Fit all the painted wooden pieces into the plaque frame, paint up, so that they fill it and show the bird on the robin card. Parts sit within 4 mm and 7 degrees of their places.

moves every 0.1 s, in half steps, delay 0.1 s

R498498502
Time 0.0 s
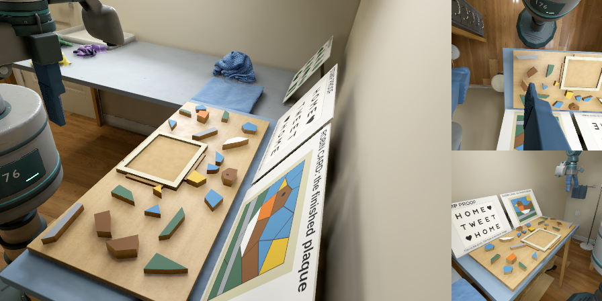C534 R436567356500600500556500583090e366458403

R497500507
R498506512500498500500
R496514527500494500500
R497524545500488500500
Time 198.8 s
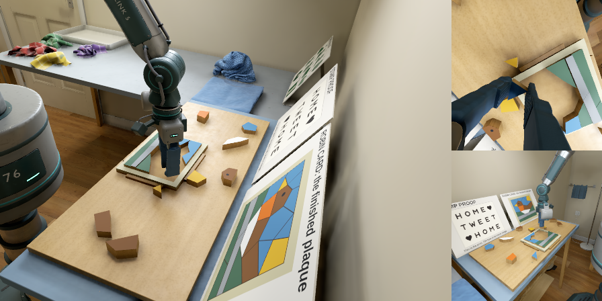C534 R473624403500600500449500586028e417483409

R500496524500442500500
R499496520500448500500
R499498518500454500500
R498498514500462500500
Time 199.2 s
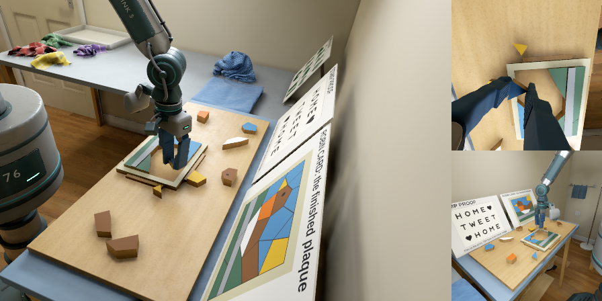C534 R473624408500600500419500558028e417483411

R498496510502470500500
R495498509502478500500
R495506507500484500500
R497518505500490500500
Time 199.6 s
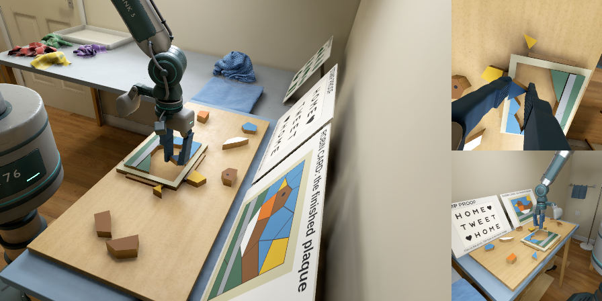C534 R473624410500600500408500540028e417483412

R498526502500494500500
R498522500
R498514500
R498506500
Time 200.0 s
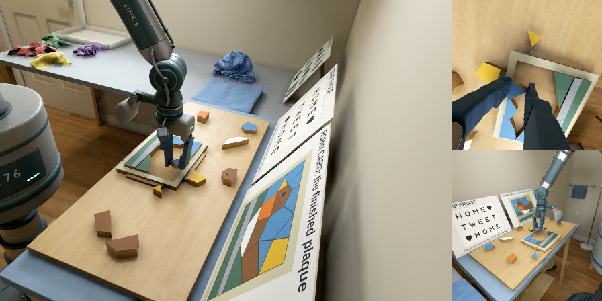C534 R473630411500600500407500536028e421486412

hold
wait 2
R496500501
R496502501500498498500
R496506503
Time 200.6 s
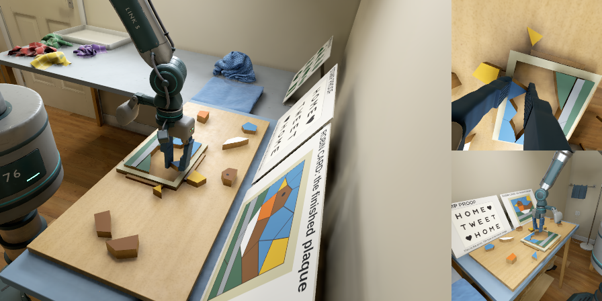C534 R473631411500600500407500536028e421486412

R496506503
R498508500
R498506498
R498506498
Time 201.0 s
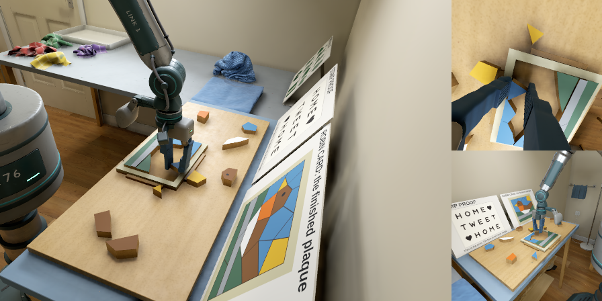C534 R473633411501600500406501535028e422487413

R498504500
R498502502
hold
R498498502
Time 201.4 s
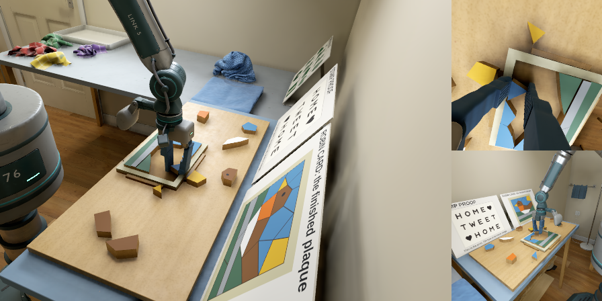C534 R473634412501600500406501535028e423488413

hold
R500498500
R500498500
hold
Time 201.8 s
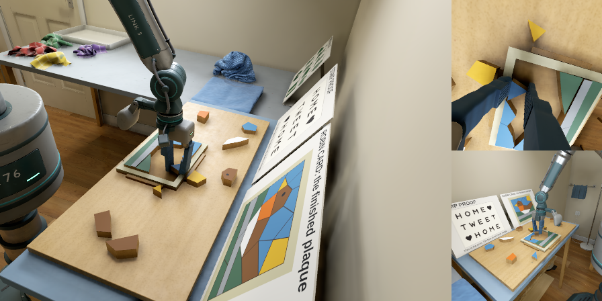C534 R474634412501600500406501535028e423488413

R500498500
hold
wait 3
R498496498
R497496496
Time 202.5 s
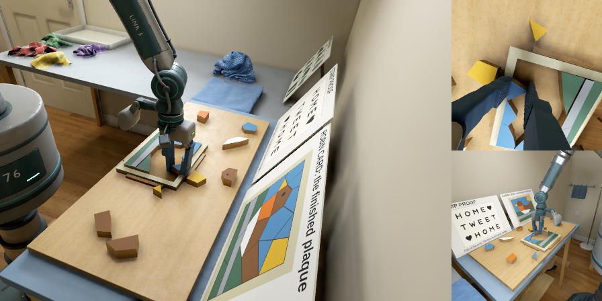C534 R474634412501600500406501535028e423489413

R497496494
R497496496
R498496498
hold
hold
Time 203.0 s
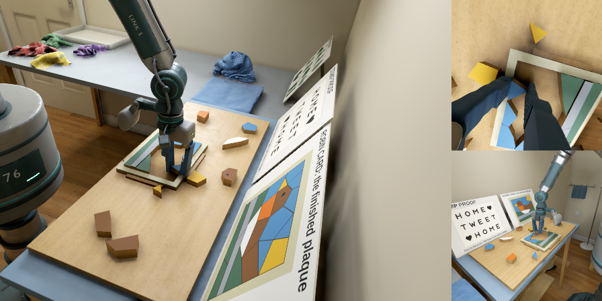C534 R474634411501600500406501535028e423488412

R498496498500500500504
hold
hold
R498498500
hold
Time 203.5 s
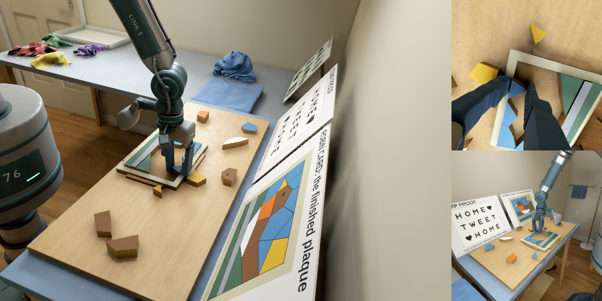C534 R474634411500600500406500535032e423488412

hold
R498496500
R496492501
R496486501
R496480501
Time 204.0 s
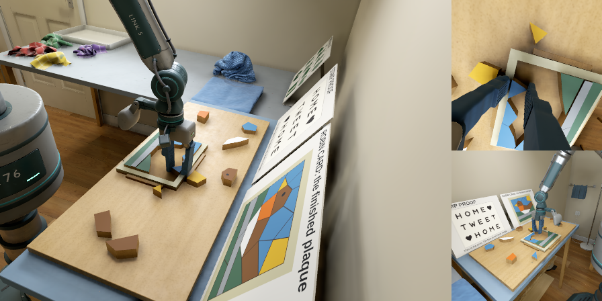C534 R474633411500600500406500535032e423488413

R496476501
R498476498
R498482498
R498490498
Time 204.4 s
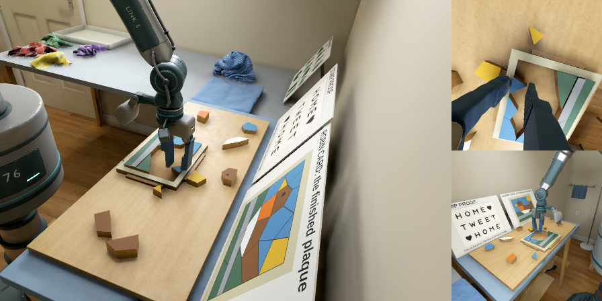C534 R474629411501600500406501535032e420485413

R498496500
R498496500
hold
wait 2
R498492498
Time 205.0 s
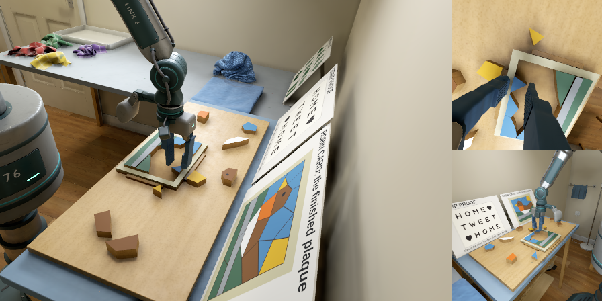C534 R474628411500600500406500535032e420485413

R498486498500500500513
R498478498
R498474498500502500500
R500476498500504500500
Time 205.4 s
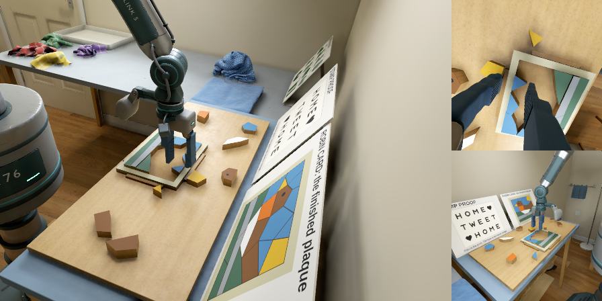C534 R474625411500600500407500536045e418483413

R502482500500506500500
R504490499500512500500
R504496497500516500500
R504500497500520500500
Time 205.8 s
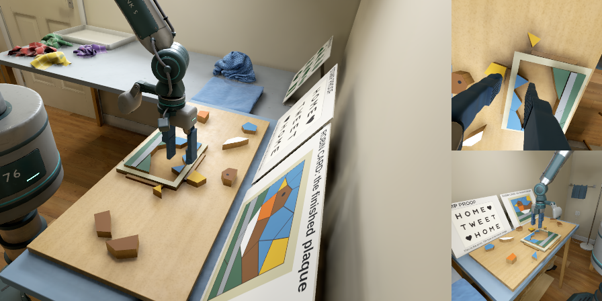C534 R475623411500600500409500542045e417482413

R506500497500526500500
R508498497500530498500
R510496497500534498500
R510496497500536500500
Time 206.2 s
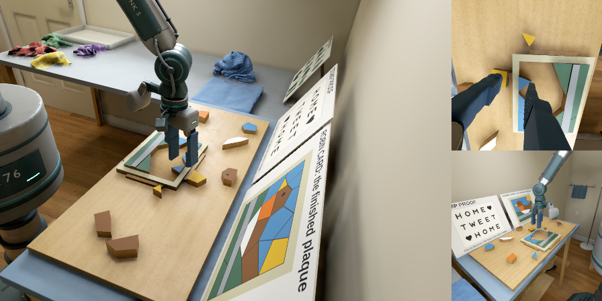C534 R477623410500600500419501559045e418483412

R512498496502538500500
R511498494502538500500
R513496494500536500500
R511496494500536500500
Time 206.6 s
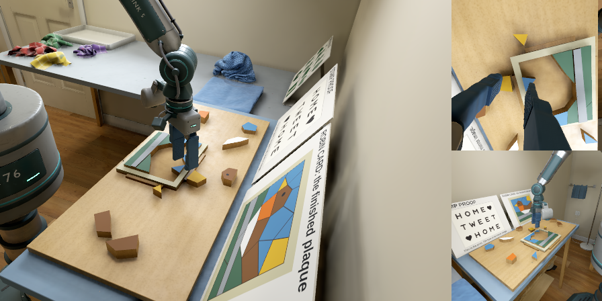C534 R480623409500600500441500581045e419485412

R512498496500538498500
R512498496500538498500
R510498497500538500500
R510496497500538500500
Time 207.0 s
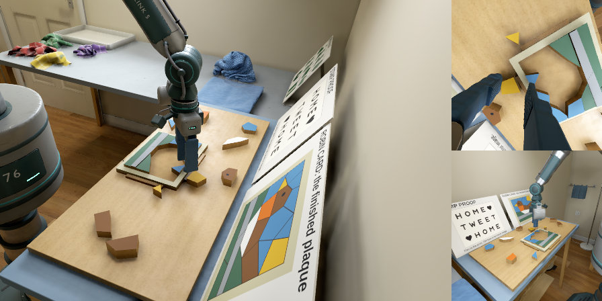C534 R483623409500600500466500594045e421486411

R514496498500536500500
R514496496500536498500
R513498494500538498500
R513496494500538500500
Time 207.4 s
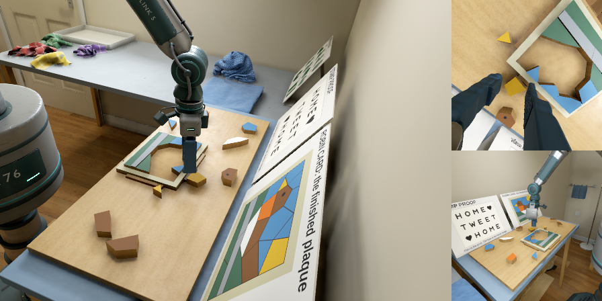C534 R486623408500600500493501600045e422487411

R514496496502538500500
R514498496502536500500
R514496496500536498500
R512496496500538500500
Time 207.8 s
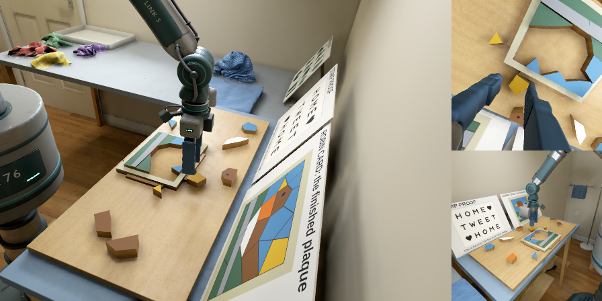C534 R490623407500600500520500598045e424489410

R512496498500538500500
R512496496500536500500
R510498497500534498500
R508498497500532498500
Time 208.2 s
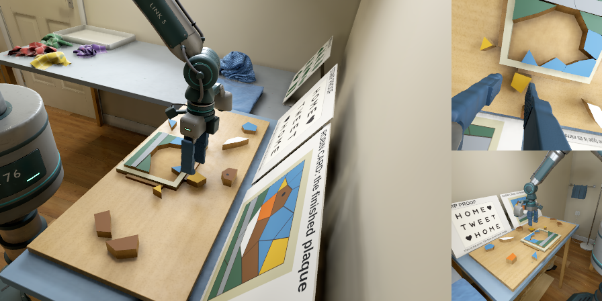C534 R493623406500600500546500589045e425491410

R508498497500528500500
R508500497500522500500
R506504497500518500500
R504512497500514498500
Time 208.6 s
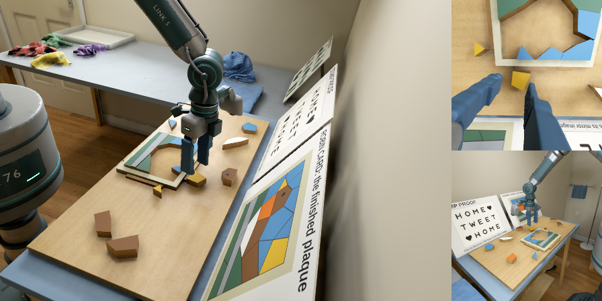C534 R495623406500600500561500580045e426492410

R502516498500508498500
R498518500500504500500
R498516500500502500500
R496512501
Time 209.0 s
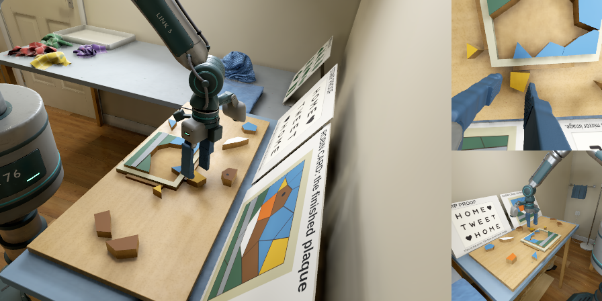C534 R495627406500600500564500577045e428495410

R496508501
hold
R498498498
hold
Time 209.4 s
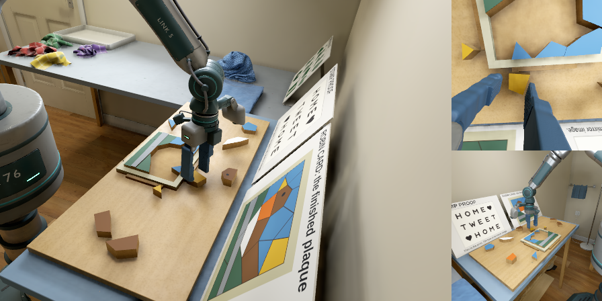C534 R495629406500600500564500577045e429495410

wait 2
R496498501
R498502500500498500500
R500504500
R500506500500498500500
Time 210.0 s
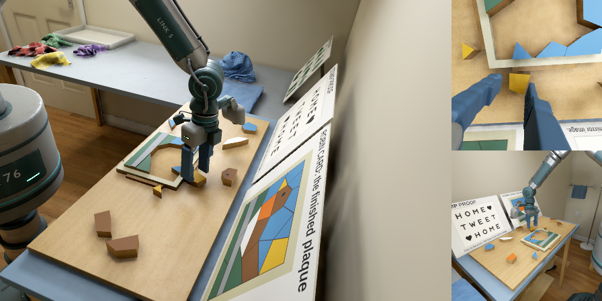C534 R495629406500600500564500577045e429496410

R500508500
R500510500
R500510498
R498510498
